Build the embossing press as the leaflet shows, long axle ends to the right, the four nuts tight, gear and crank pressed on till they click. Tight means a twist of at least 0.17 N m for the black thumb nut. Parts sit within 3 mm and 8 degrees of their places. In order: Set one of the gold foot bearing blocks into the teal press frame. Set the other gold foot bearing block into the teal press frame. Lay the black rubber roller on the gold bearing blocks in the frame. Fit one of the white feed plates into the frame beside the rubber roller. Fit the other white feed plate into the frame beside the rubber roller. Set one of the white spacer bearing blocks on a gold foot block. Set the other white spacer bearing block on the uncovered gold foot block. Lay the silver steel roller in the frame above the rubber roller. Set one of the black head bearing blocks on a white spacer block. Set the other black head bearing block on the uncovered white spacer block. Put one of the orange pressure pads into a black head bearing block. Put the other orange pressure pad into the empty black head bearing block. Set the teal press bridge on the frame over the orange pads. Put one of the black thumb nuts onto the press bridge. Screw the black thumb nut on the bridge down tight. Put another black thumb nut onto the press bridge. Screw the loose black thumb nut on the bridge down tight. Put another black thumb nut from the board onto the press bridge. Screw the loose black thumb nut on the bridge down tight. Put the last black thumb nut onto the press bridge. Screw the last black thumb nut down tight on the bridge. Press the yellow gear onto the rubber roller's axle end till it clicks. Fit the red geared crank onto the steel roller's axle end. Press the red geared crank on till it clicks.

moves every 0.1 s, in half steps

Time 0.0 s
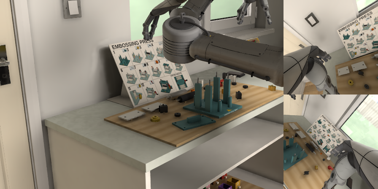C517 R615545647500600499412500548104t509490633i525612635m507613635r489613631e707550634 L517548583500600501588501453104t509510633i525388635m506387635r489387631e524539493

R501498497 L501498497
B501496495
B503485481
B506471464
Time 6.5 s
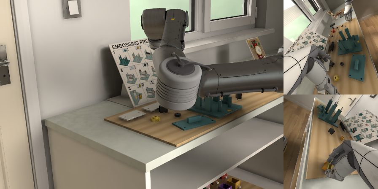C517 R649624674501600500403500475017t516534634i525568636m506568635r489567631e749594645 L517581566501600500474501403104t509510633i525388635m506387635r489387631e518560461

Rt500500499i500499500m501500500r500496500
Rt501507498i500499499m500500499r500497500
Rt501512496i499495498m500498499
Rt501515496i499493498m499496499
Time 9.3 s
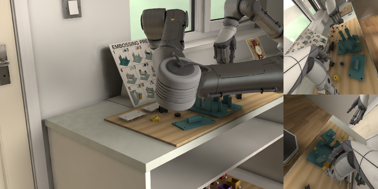C517 R584585628520597516427525436015t516536634i525566635m507567635r489562631e663571664 L517581566501600500474501403104t509510633i525388635m506387635r489387631e518560461

R452524465503488498500t501512497
R478532485t501512497
R495530499t501512496
R502520503t501512496
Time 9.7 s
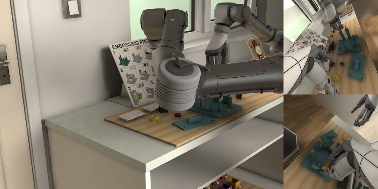C517 R577591623521596519431528433015t516536634i525566635m507567635r489562631e656573661 L517581566501600501474501403104t509510633i525388635m506387635r489387631e518560461

Rt501512496
Rt500512496
Rt500512497
Rt500512497
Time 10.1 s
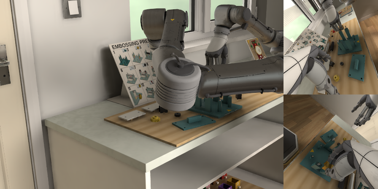C517 R577592623520596519431527433015t516536634i525566635m507567635r489562631e656574661 L517581566502600501474501403104t509510633i525388635m506387635r489387631e518560461

Rt500512497
Rt500512496
R505498501t500512496
Rt500512496
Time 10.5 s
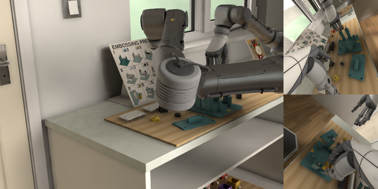C517 R577592624520596518431527433015t516536634i525566635m507567635r489562631e657574661 L517581566502600501474501403104t509510633i525388635m506387635r489387631e518560461

R503498501t500512496
Rt500512496
Rt500512496
R503502498502500499500t500512496m499495498
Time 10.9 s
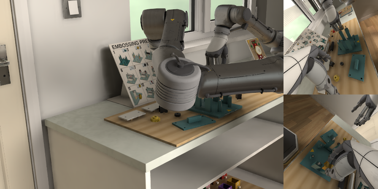C517 R577592624520596519431527433015t516536634i525566635m507567635r489562631e657574661 L517581566502600501474501403104t509510633i525388635m506387635r489387631e518560461

R504512495503500498500t500512497
R501516495503500498500t500512497
R503512498t500512496
R505506501t500512496
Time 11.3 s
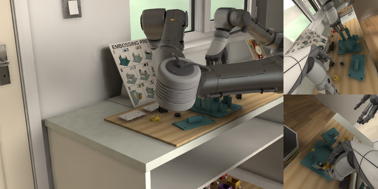C517 R577596623521596520431530434015t516536634i525566635m506567635r489562631e656575661 L517581566502600501474501403104t509510633i525388635m506387635r489387631e518560461

R507500505t500512496
R507500505t500512496
Rt500512497
Rt500507498i499495499m500498500r500499500
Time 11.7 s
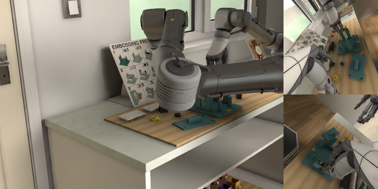C517 R578596624521596520431529433001t518546631i524563634m506564634r489562631e657575661 L517581566502600501474501403104t509510633i525388635m506387635r489387631e518560461

Rt499503499
Rt499502500i500495499m500498500r500498500
R506498503496500505500t499502499i500494498
R508502507487498514500t499502499m500497499
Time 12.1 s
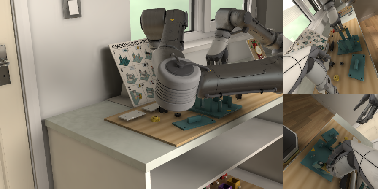C517 R578596624518597518431526433000t519549631i525562635m506563634r489560631e658576661 L517581566502600501474501403104t509510633i525388635m506387635r489387631e518560461

R511506510481494518500t499503499i499494498r500498500
R512510509479488519500t499502499r500499500e535548500
R511518507483486515500t499502500i499493498
R509526504487488510500t499502500
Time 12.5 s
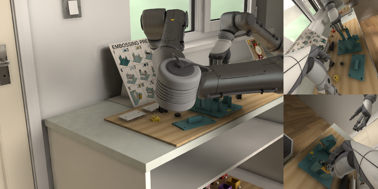C517 R578598624505600506435507425000t519550630i525563635m506563634r489559631e665584662 L517581566502600501474501403104t509510633i525388635m506387635r489387631e518560461

R509530504493490504500t499501500r500502500
R506536503t499501500m500497499r500499500
R506540503502500499500t499499500r500498499
R507546505503500498500t499498501i499493498
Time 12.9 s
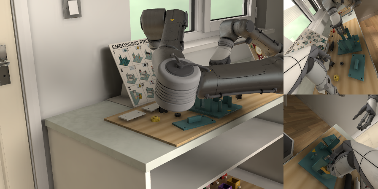C517 R578605624504600504437506423000t519550630i525564636m506563634r489559631e668590661 L517581566502600501474501403104t509510633i525388635m506387635r489387631e518560461

R507548505504500495500t498497501m500498500
R506548503506502494500t499497501i499494498r500502500
R504544500508500493500t498490503i501502501m500500501r500503500
R503536498509500492500r500503500
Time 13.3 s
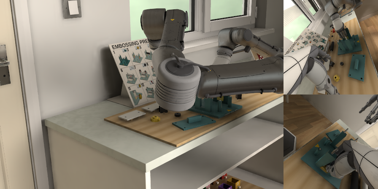C517 R578615625508599509437512423002t517543633i524559634m506562635r489562631e668593660 L517581566501600501474501403104t509510633i525388635m506387635r489387631e518560461

R502530496509500492500m501499500
R504528500i502505502
R506530503i502508503m501503502
Ri502510504r500499500
Ri502513504m500506503
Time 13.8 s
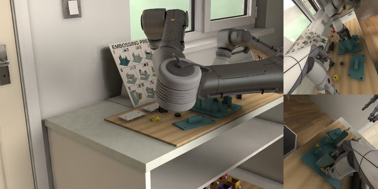C517 R578615624509599512437515423002t517539634i524555633m507558633r489563632e666593659 L517581566501600501474501403104t509510633i525388635m506387635r489387631e518560461

Ri502514505m500507504
Ri503515505m500508504
Rt499496500i503521505m500513504r500504500
Rt499493500i503527505m500517504r500508500
R509528504t498490500i503532504m500522504r500509500
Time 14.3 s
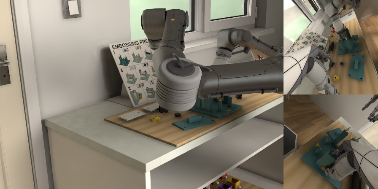C517 R578615624509599512437515424011t516534634i524559632m506563633r489568632e666593659 L517581566501600501474501403104t509510633i525388635m506387635r489387631e518560461

Ri502535504m500522504r500508500
Ri502536504m501523505
Ri502536504m501522506
Ri503537505m500499500
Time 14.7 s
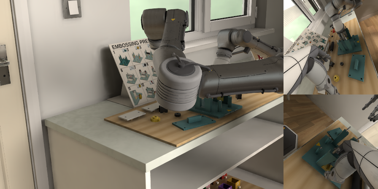C517 R579616625510599511437515423031t515528634i523563630m507587638r489574632e667593659 L517581566501600501474501403104t509510633i525388635m506387635r489387631e518560461

Ri503539505m500489498
Ri503540505m500488498
Ri503541505
R502514496500502500500
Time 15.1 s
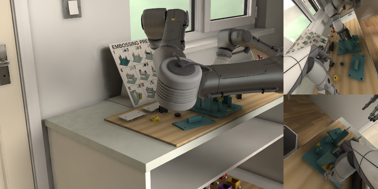C517 R579616625510599511437515423026t515528634i524565631m507574636r489574632e666593659 L517581566501600501474501403104t509510633i525388635m506387635r489387631e518560461

R505498497499502503500i504540505
R507466500495504507500i502515501
R508416502486506513500i499480500
R508396502486504513500i498474500
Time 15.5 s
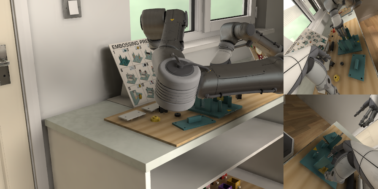C517 R579605624504600504434506425037t515528634i526588637m507574636r489574632e669591661 L517581566502600501474501403104t509510633i525388635m506387635r489387631e518560461

R506394503i498480499
R506410518498492501500t500505499i499508499m500499499r500504500
R508434542497480499500t500499500i500497500m500501500r500501500
R511462563497470499500m500501500
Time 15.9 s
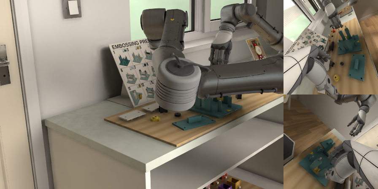C517 R580589629502600503440503420033t515530634i525584636m507574635r489576632e667580663 L517581566502600501474501403104t509510633i525388635m506387635r489387631e518560461

R515490573498464501500i500491499
R515510573500462500500
R516524572500462500500e501472506
R516534567500462500500e508460509
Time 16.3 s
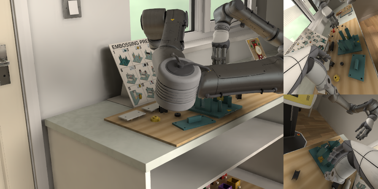C517 R583591647501600502468502405032t515527634i525575635m507575635r489575632e667575665 L517581566501600501474501403104t509510633i525388635m506387635r489387631e518560461

R518542563500464500500e502458508
R516552555500464500500e495468503
R515564549500464500500e486480499
R512572544500464500500e479486496
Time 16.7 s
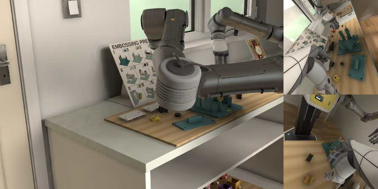C517 R587604658500600501495501400032t515527634i525575635m507575635r489575632e667569666 L517581566501600501474501403104t509510633i525388635m506387635r489387631e518560461

R507574540500468500500e472498491
R505564532500474500500e469498490
R507550519502482499500e477500493
R506530510503490501500e484504496
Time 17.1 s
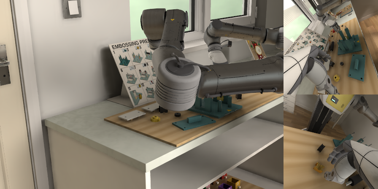C517 R587616664501600500512500401032t515527634i525575635m507575635r489575632e663568664 L517581566501600501474501403104t509510633i525388635m506387635r489387631e518560461

hold
hold
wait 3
R502500499
hold
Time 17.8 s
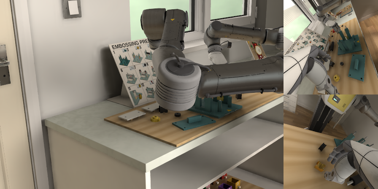C517 R587617665500600501513501401032t515527634i525575635m507575635r489575632e662568664 L517581566501600501474501403104t509510633i525388635m506387635r489387631e518560461

hold
hold
R515506498
R527516498
R526522501
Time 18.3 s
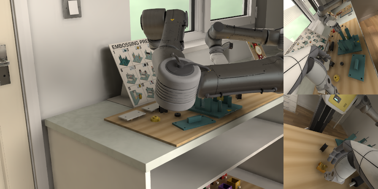C517 R590619665500600501513501401032t515527634i525575635m507575635r489575632e666569665 L517581566502600501474501403104t509510633i525388635m506387635r489387631e518560461

R519524501
R512526500499500498500
R506522499
hold
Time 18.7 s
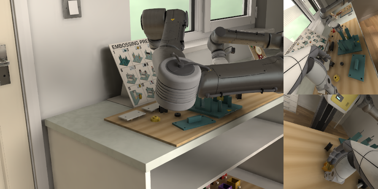C517 R592625665501600500513500401032t515527634i525575635m507575635r489575632e667572665 L517581566501600501474501403104t509510633i525388635m506387635r489387631e519560461

hold
Rt500501500m500498500r500498500
Rt501505500i500496500m500494500r500494500
R503500501t501508500i500493500m500491500r500491500
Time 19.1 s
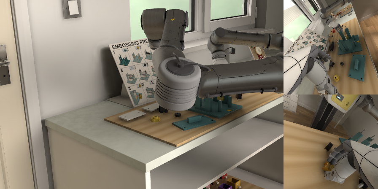C517 R593625665501600500513500401029t515528634i525574635m507573635r489573632e667573665 L517581566501600501474501403104t509510633i525388635m506387635r489387631e518560461

Rt502510500i500490500m500490500r500494500
Rt501504500i500491500m500494500r500494500
Rt500499500i500496500m500499500r500496500
Rt500503499i499500500m500498499r500494500
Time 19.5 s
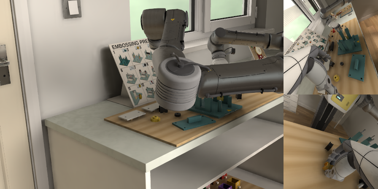C517 R593625665501600500513500401017t515532635i525565636m507566636r489564632e667573665 L517581566501600501474501403104t509510633i525388635m506387635r489387631e518560461

Rt501511497i499499499m500497498
Rt502516495i499496498m499495498
Rt501515496i499493498
Rt501513496m499494498
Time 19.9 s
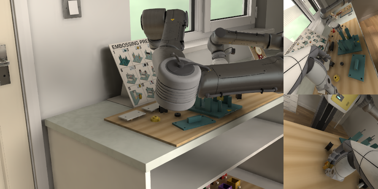C517 R593625665501600500513500401015t516536634i524567635m506566636r489560632e667573665 L517581566501600501474501403104t509510633i525388635m506387635r489387631e518560461

Rt501513497i499492498
Rt501513496
Rt501513496
Rt501513496
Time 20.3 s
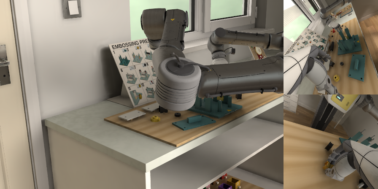C517 R593625665501600500513500401014t516535634i524566635m506566636r489560632e667573665 L517581566501600501474501403104t509510633i525388635m506387635r489387631e518560461

R502494499t500513496
R501478495501502502500t500513496
R499456491501504502500t500513496
R493432481503510501500t500513496
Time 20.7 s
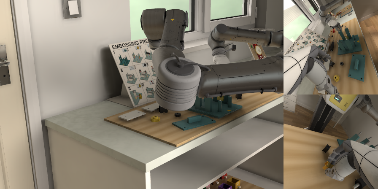C517 R592621664500600501512501401014t516536634i524566635m506566636r489560632e668571666 L517581566502600501474501403104t509510633i525388635m506387635r489387631e518560461

R484412468504518500500t500513496e496454505
R477404453506522499500t500513496e495448503
R473402446507524500500t500513496e491452501
R466408439507526500500t500513496e485452497 Le498504504
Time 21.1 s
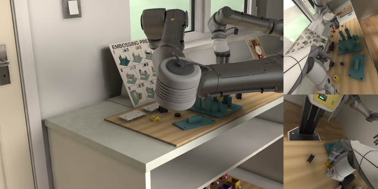C517 R587601655501600506496506400014t516536634i524566635m506566636r489560632e669560667 L517581566502600501474501403104t509510633i525388635m506387635r489387631e519560461

R462416434507528500500t500513496
R458428425508530498500t499513496
R455442415508532498500t499513496
R454460406508534498500t499513496
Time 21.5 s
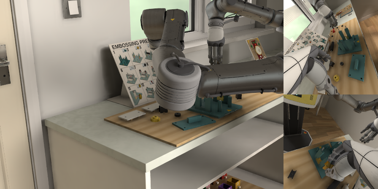C517 R576584637506599513471514405014t516536634i524566635m506566636r489560632e663551665 L517581566502600500474501403104t509510633i525388635m506387635r489387631e518560461

R454474402508534498500t499513496e459470482
R450486402508534498500t499513496
R446494404510532497500t499513496
R443502403507532496500t499512496
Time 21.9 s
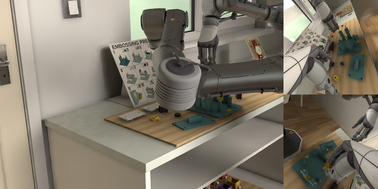C517 R565582616514598517449522417014t516536634i524566635m506566636r489560632e651544659 L517581566501600500474501403104t509510633i525388635m506387635r489387631e518560461

R444510408507532496500t499512496
R456528424505526497500t498512496e442494464
R469542444504520500500t498513496
R485544470503512501500t498513496
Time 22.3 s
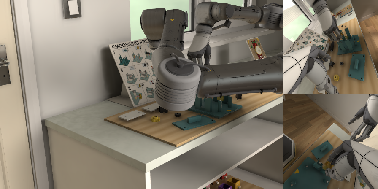C517 R556589601520596518436527428014t516535634i524566635m506566636r489560632e639542652 L517581566502600501474501403104t509510633i525388635m506387635r489387631e518560461

R495538487501506502500t498513496i500493497
R501522497t498512496
R502506499t498512496
Rt498513496
Rt498513496
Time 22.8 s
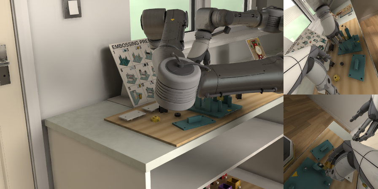C517 R555593600520596518434527430015t516535634i525566635m506566636r489560632e638545652 L517581566501600501474501403104t509510633i525388635m506387635r489387631e518560461

R503500501t498513496
R501506502502500503500t498513496
R501512502503500505500t498513496
R504512502502500503500t498513496
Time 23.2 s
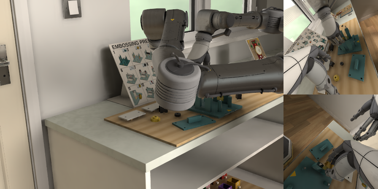C517 R555595600518597519434526430014t516535634i525566635m506566636r489560632e638546652 L517581566502600501474501403104t509510633i525388635m506387635r489387631e518560461

R504508502t497513496
R505504501t497513496
R506500503t497513496
R506498503t497513496
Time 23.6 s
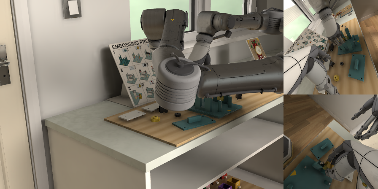C517 R555596601518597519434526430015t516535634i525566635m506566636r489560632e639547653 L517581566502600501474501403104t509510633i525388635m506387635r489387631e518560461

R506498503t497512496
Rt497512496
Rt497512496
Rt497512496
Rt497512496
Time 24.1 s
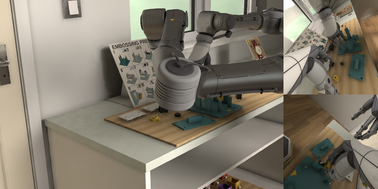C517 R555596601518597519434526430014t516536634i525566635m506566636r489560632e639547653 L517581566502600501474501403104t509510633i525388635m506387635r489387631e518560461

R505498501501500502500t497512497
R506500503497500506500t497512497
R508504507490496511500t497512497
R511508507484492516500t497512496
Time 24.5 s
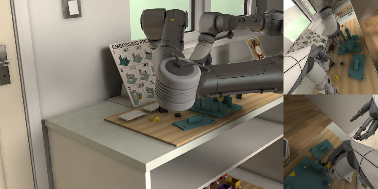C517 R556597601513598516433521428015t516536634i525566635m506566636r489560632e642549655 L517581566502600501474501403104t509510633i525388635m506387635r489387631e518560461

R510510506481488518500t496512496
R507514505483484515500t496512496m501493497
R505518504489486509500t496512496
R505528501495492503500t496512496i499492498m500494498
